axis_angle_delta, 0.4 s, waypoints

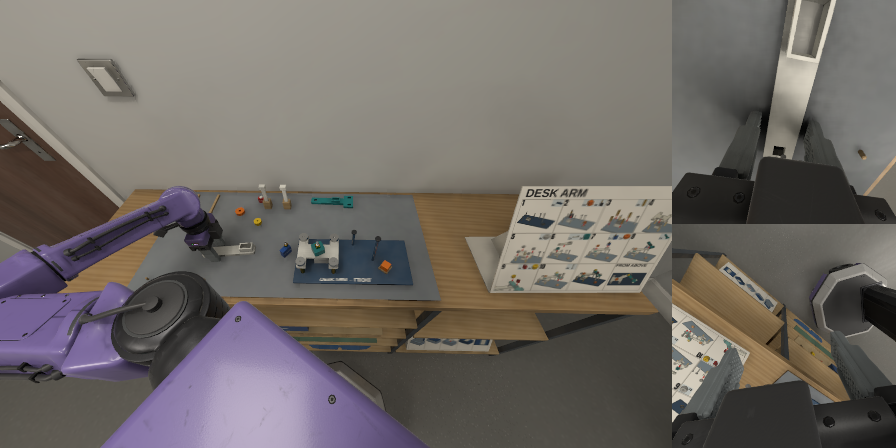R 391 -335 301, 0 0 -100, -99 10 0, 94. L 213 551 22, 0 0 -100, -79 -62 0, 47. Base. Head 34 52. Camera 113 42 616, 52 34 -78, 56 -83 0

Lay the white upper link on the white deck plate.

left position: 0.0 0.0 0.7; gripper: 0.0
base: 0.0 0.0 0.0
